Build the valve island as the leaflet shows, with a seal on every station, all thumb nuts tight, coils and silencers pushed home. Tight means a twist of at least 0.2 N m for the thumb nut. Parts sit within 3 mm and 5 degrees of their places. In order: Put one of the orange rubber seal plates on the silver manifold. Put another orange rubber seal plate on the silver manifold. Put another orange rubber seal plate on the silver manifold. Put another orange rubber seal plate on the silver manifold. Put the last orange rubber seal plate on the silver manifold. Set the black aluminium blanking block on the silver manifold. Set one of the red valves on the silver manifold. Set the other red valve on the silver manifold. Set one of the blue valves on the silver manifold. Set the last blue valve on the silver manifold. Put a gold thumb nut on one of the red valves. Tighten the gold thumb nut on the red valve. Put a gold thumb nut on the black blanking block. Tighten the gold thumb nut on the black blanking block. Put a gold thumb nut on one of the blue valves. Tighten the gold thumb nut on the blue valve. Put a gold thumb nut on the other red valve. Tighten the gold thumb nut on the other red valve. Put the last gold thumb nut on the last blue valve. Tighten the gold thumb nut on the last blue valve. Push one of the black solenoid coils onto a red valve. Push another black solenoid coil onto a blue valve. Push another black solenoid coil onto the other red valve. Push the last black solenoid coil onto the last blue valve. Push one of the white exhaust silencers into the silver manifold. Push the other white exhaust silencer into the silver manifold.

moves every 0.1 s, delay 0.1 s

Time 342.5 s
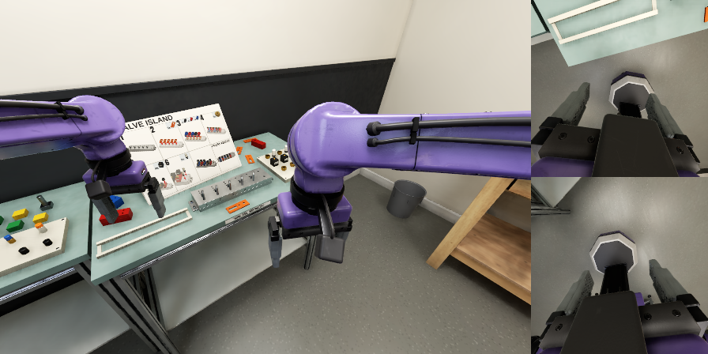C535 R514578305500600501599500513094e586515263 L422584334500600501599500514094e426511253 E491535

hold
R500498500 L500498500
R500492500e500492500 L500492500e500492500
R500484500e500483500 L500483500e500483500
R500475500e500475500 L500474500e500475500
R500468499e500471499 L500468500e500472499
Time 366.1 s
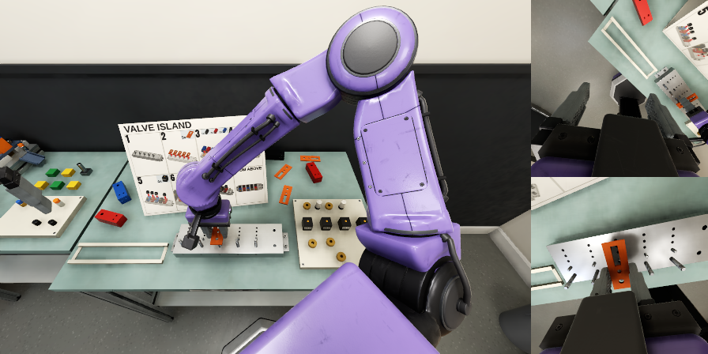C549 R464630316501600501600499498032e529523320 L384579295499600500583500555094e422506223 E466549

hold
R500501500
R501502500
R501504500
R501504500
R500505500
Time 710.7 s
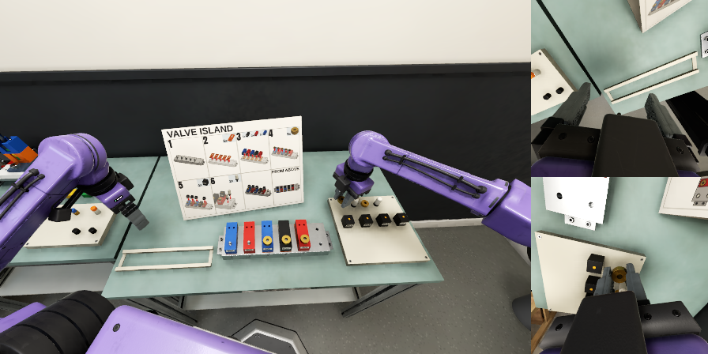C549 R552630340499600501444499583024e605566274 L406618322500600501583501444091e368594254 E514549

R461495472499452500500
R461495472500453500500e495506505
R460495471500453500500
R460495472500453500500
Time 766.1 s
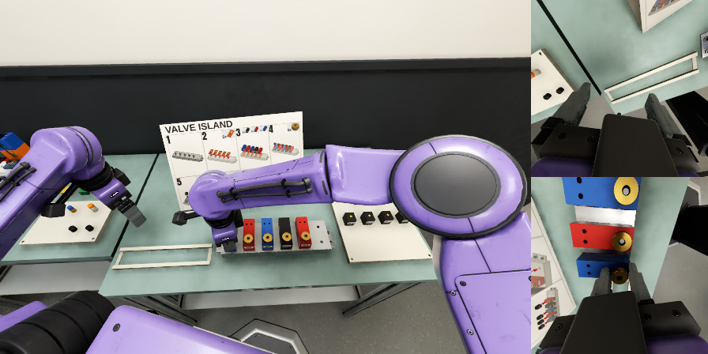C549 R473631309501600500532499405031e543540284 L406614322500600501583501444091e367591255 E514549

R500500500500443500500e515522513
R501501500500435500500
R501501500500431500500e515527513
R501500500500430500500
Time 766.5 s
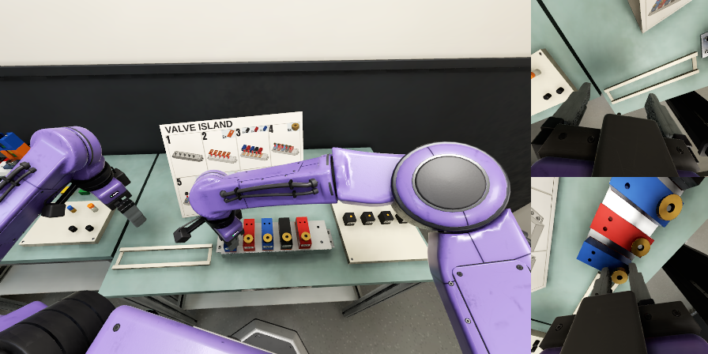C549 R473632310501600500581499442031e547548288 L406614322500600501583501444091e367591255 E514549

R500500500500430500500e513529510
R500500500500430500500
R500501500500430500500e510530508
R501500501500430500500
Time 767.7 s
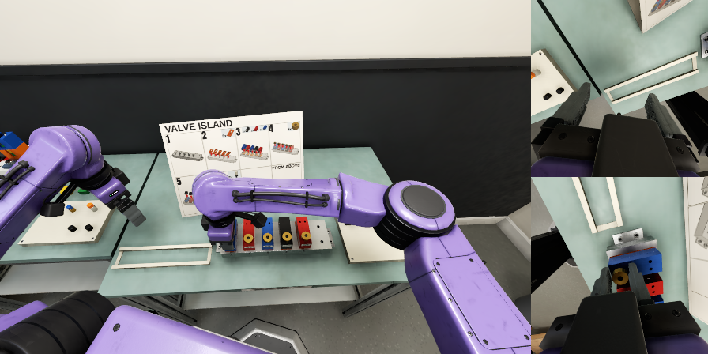C549 R471631310499600500484500599031e554574293 L406614322500600501583501444091e367591255 E514549

R500500500501430500500e500527498
R500500500501430500500
R500500500500430500500e498527497
R500501500500430500500
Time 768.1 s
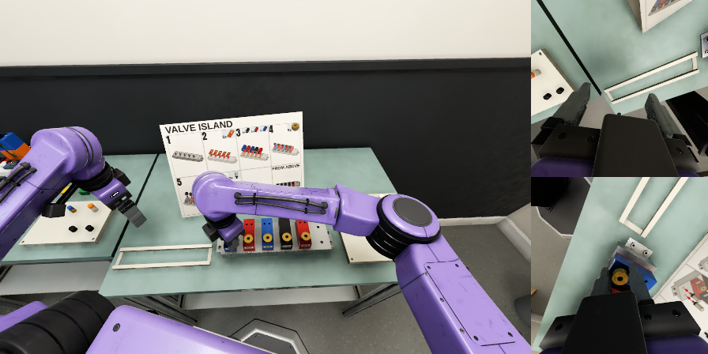C549 R471632309499600500419499559031e554582292 L406615322500600501583501444091e367591255 E514549

R500500500500430500500e496526495
R500499500500430500500
R500500500500430500500e495525494
R501501499500430500500
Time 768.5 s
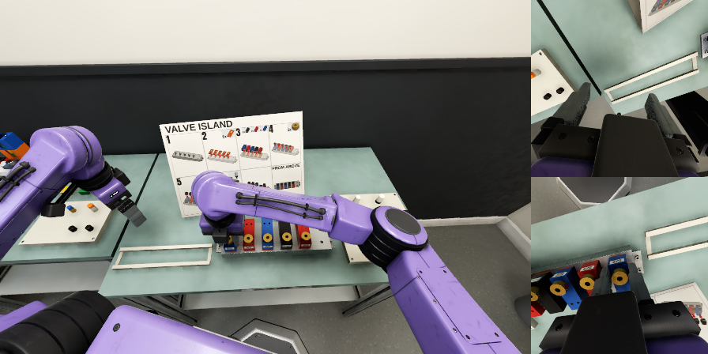C549 R471632308499600499401499484031e553590291 L406614322500600501583501444091e367591255 E514549

R500500500500430500500e494525493
R500500500501430500500e495517494
R500500500500430500500
R500500499500430500500e499504498
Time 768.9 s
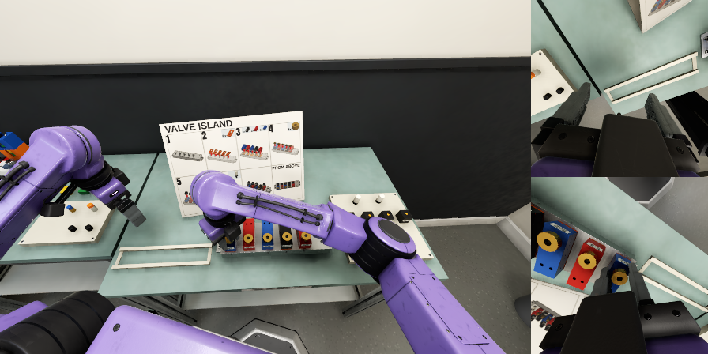C549 R472631308500600499441499419031e551596289 L406614322500600501583501444091e367591255 E514549

R501500499500430500500
R501500500500430500500
R500500500500432500500e494516493
R500500500500441500500
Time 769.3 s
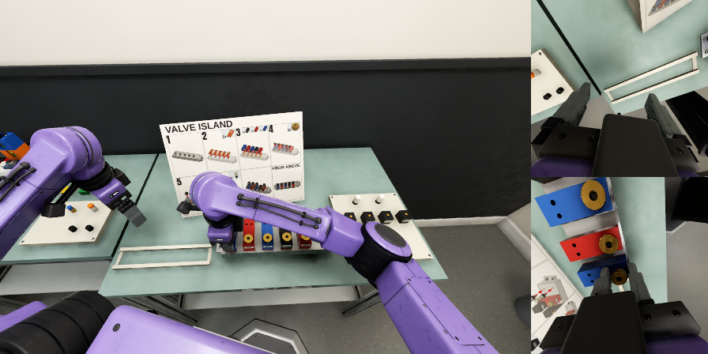C549 R473631309501600499515499401031e550598288 L406614322500600501583501444091e367591255 E514549

R500500499500453500500e488526487
R500500500500470500500
R500500500e491517491
hold
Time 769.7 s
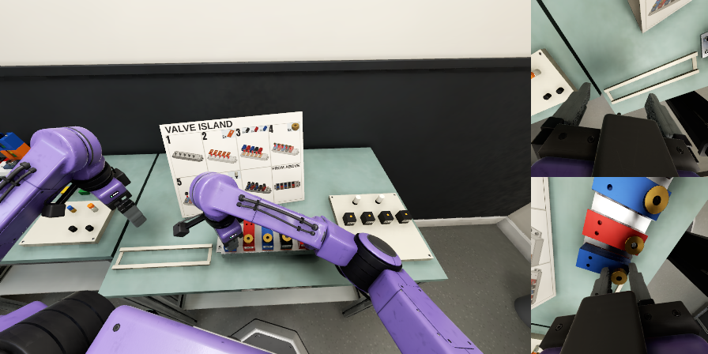C549 R473631310501600500561499421031e547605285 L406614322500600501583501444091e367591255 E514549

hold
hold
R500500500500500500469
hold
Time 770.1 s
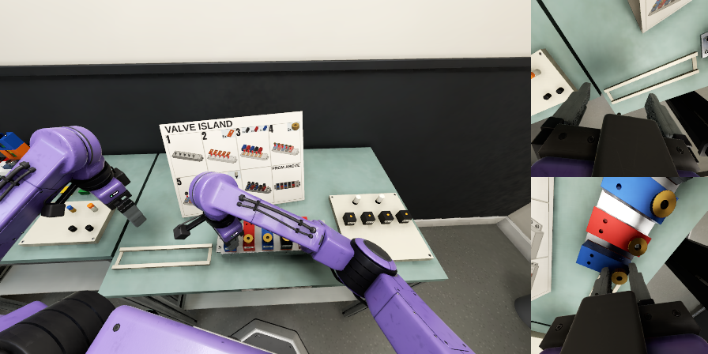C549 R473631310501600500563499422031e546606284 L406614322500600501583501444091e367591255 E514549

hold
hold
hold
hold
R501500499500513500500e505491505
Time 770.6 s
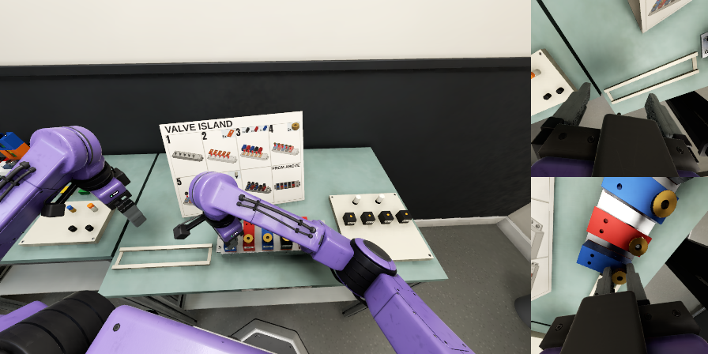C549 R473631310501600500563499422023e546606284 L406614322500600501583501444091e367591255 E514549

R501500499500528500500
R501500499500546500500
R501500499500558500500
R501500499500565500500e511476511
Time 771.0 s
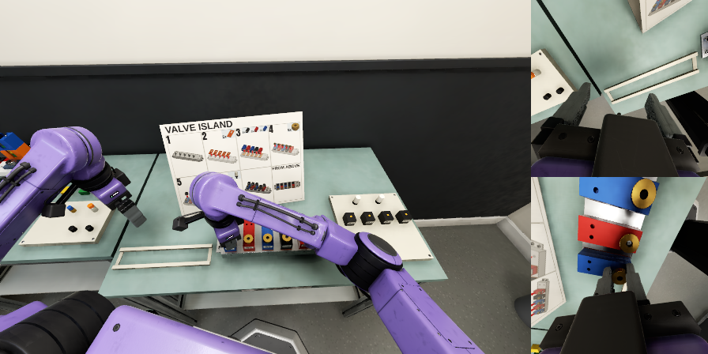C549 R473631309501600500527499404023e549600287 L406614322500600501583501444091e367591255 E514549

R501500499500569500500
R501500499500570500500e508477508
R501500499500571500500
R501500498500571500500e506478507
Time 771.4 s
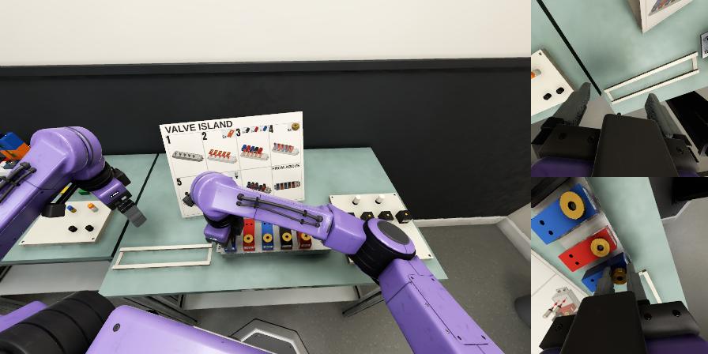C549 R473632309500600499453499412023e552593290 L406614322500600501583501444091e367591255 E514549

R501500498500571500500
R501500498500571500500e505478505
R501500498499571500500
R500500499499571500500e502476504
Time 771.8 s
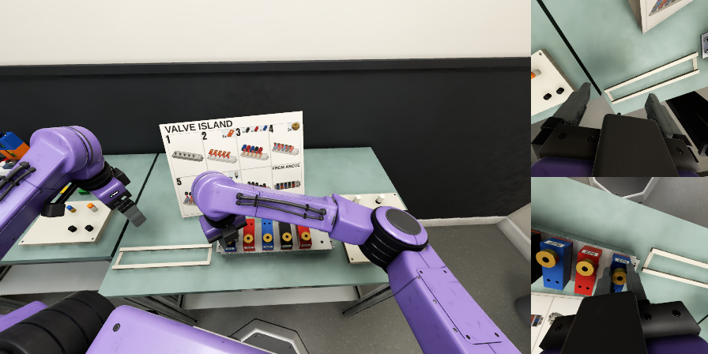C549 R472632308499600500404499471023e554586292 L406614322500600501583501444091e367591255 E514549

R500500499499571500500e502476504
R500500499499571500500
R500500499500571500500e501475502
R500500499500571500500
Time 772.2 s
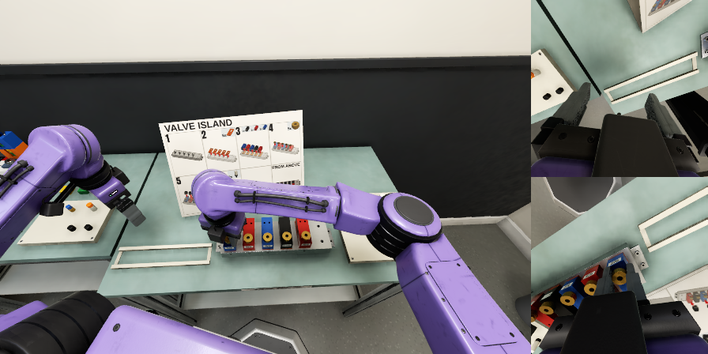C549 R471630309499600500412499547023e554576293 L406613322500600501583501444091e367590255 E514549

R500500499500570500500e499476500
R500500499500570500500
R500500499500570500500e498476499
R500500499500570500500
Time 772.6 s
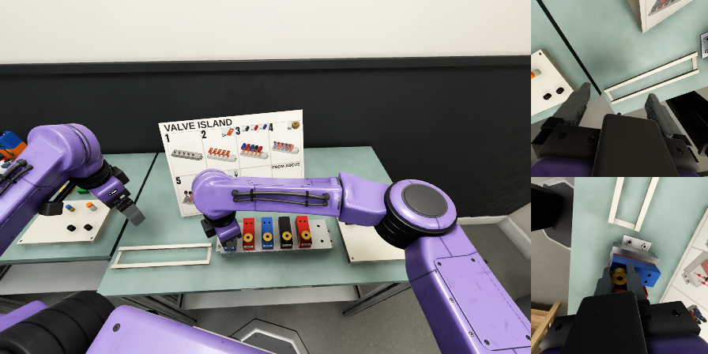C549 R471630310499600501471499596023e554567293 L406613322500600501583501444091e367590255 E514549

R500499499500570500500e497479498
R500500499500570500500e497481498
R500500499500571500500
R500499499500571500500e494476496
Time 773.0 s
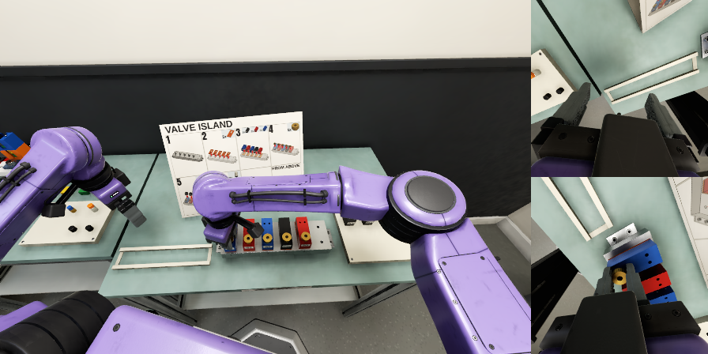C549 R471632311500600501538499593023e553564292 L406614322500600501583501444091e367591255 E514549

R500499499500570500500
R500499499500570500500e492474493
R500499499500570500500
R500499499500570500500e490474490
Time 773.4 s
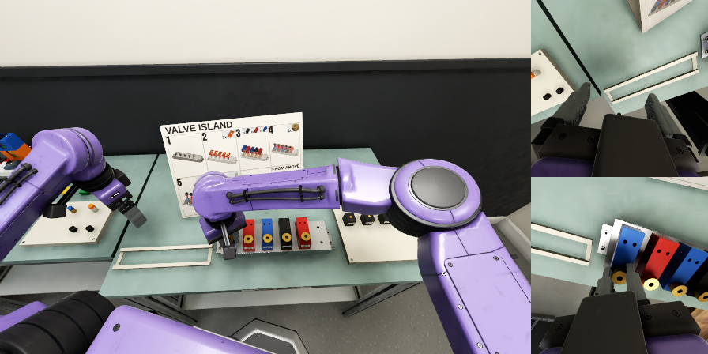C549 R472632311501600501596499529023e550553290 L406615322500600501583501444091e367591255 E514549

R500499499500570500500
R500499499500570500500e488474489
R500499499500571500500
R500499499500571500500e485475486
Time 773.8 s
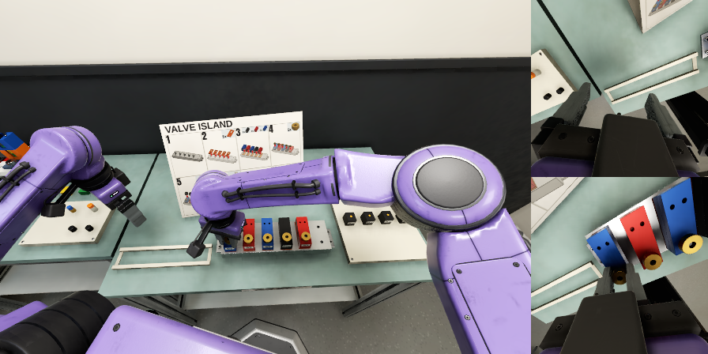C549 R473632310501600500588499453023e546545287 L406614322500600501583501444091e367591255 E514549

R500499499500569500500e487480488
R501499499500559499500e492489492
R501499499500547499500e497495497
R501499499500530499500
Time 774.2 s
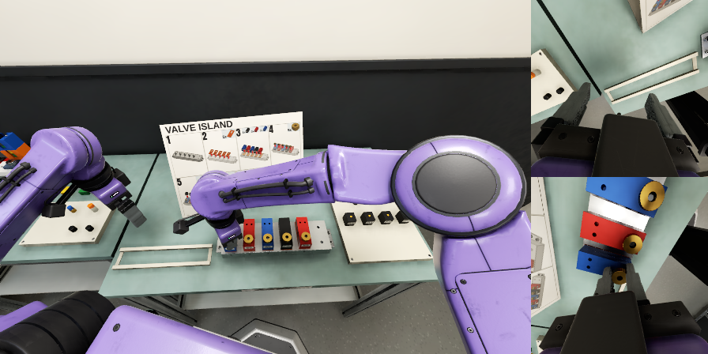C549 R473632309501600500544499410023e543540284 L406614322500600501583501444091e368591255 E514549

hold
hold
hold
R501499499500500500500
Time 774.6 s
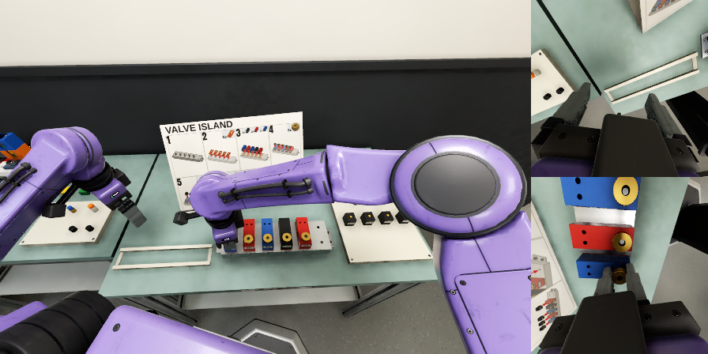C549 R473632309501600500525499403023e543540283 L406614322500600501583501444091e367591255 E514549

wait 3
R501499499500499500514
R501499499500499500508
hold
hold
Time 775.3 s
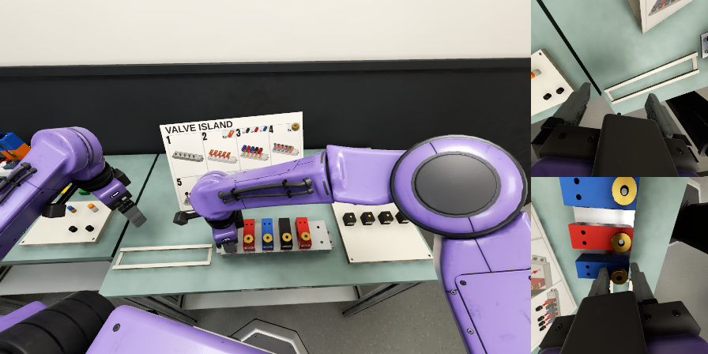C549 R473632309501600500526499403031e543540284 L406614322500600501583501444091e367591255 E514549

R500500501500493500500
R500500500500480500500e506509505
R500499500500464500500
R500499500500449500500e513520512
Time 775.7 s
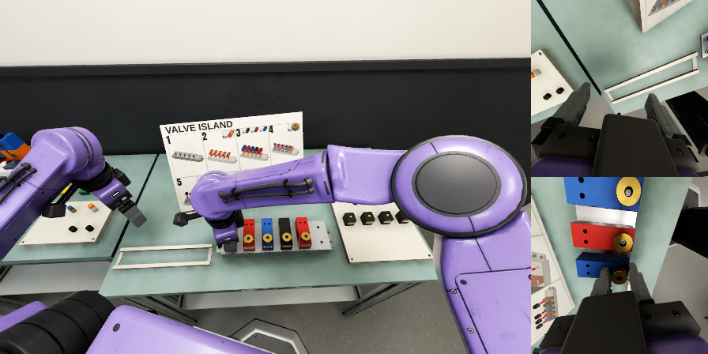C549 R473632309501600500537499407031e544541285 L406614322500600501583501444091e367591255 E514549

R500500500500438500500
R500500501500433500500e514527513
R500500500500431500500
R501500500500430500500e512529510
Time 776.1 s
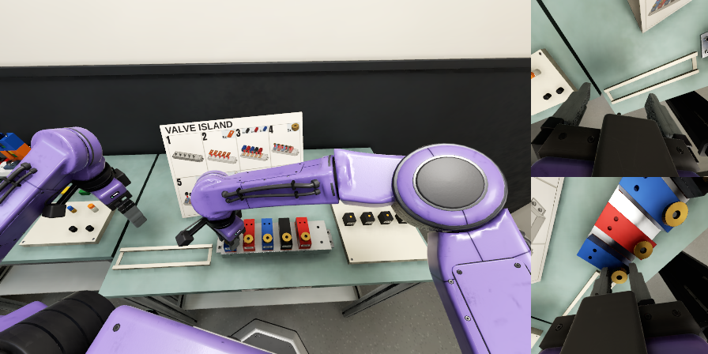C549 R473632310501600500587499450031e548549289 L406614322500600501583501444091e367591255 E514549

R501500500500430500500
R501500500500430500500e510529509
R500500500500430500500
R500501500500430500500e508529507
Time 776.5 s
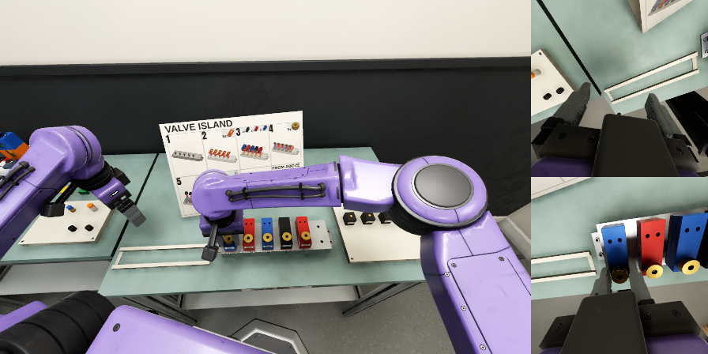C549 R472631311500600500597500526031e552558291 L406614322500600501583501444091e367591255 E514549

R500501500501430500500e506529505
R500501500501430500500
R500500500501430500500e504528502
R500500500500430500500
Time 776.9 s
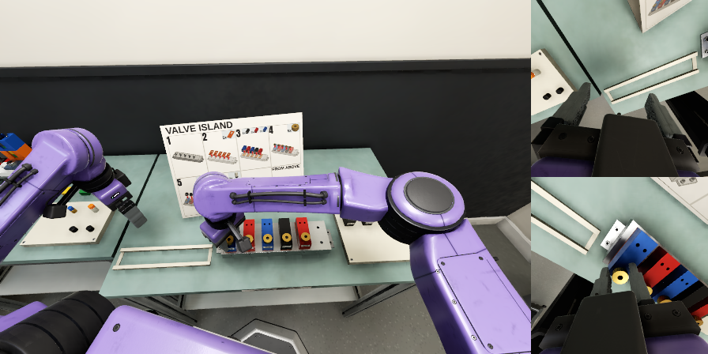C549 R471632311500600501558499581031e553565293 L406615322500600501583501444091e367591255 E514549

R500500500500430500500e502528501
R500499500500430500500 Le501497499
R500500499500430500500e500527500
R500500500500430500500
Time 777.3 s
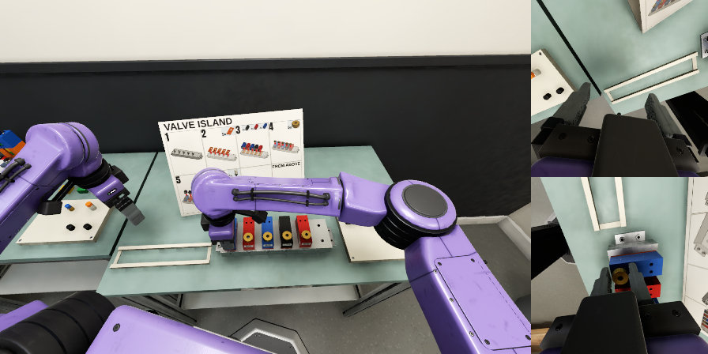C549 R471629310499600500474500597031e555573293 L406612322500600501583501444091e367589255 E514549

R500501499500430500500e499528498
R500500500501430500500
R500500500501430500500e498526496
R501500500501430500500e497525495
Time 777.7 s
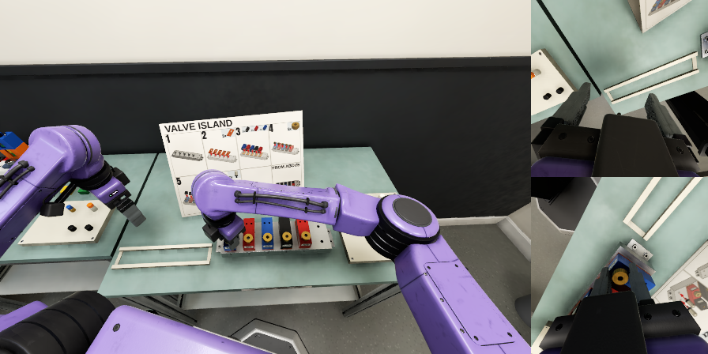C549 R471631309499600499419500559031e554580293 L406613322500600501583501444091e367590255 E514549

R501500499500430500500e496526494
R501501499500430500500
R500500500500430500500e494524494
R500500500500430500500
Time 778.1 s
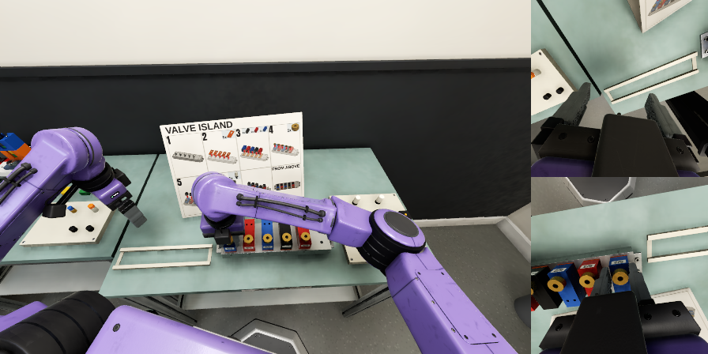C549 R472632308499600499401499484031e553590291 L406615322500600501583501444091e367591255 E514549

R500500500500430500500e493522493
R500500500500430500500e495514495
R500500501500430500500e497508497
R500500501501430500500e498503499
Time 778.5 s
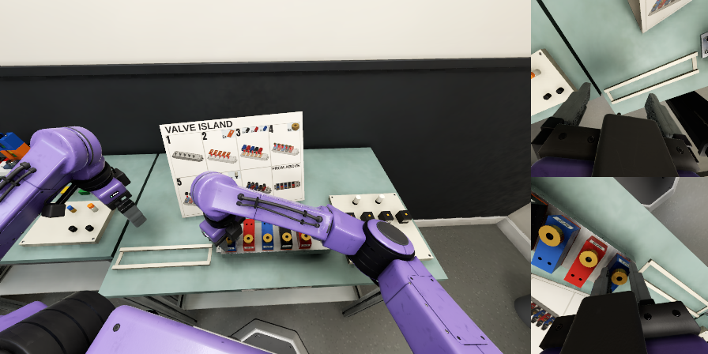C549 R473631308500600499449499414031e551596289 L406614322500600501583501444091e367591255 E514549

R500500500500430500500
R500500500500430500500e494514494
R500501500500436500500
R500501500500446500500e490523489
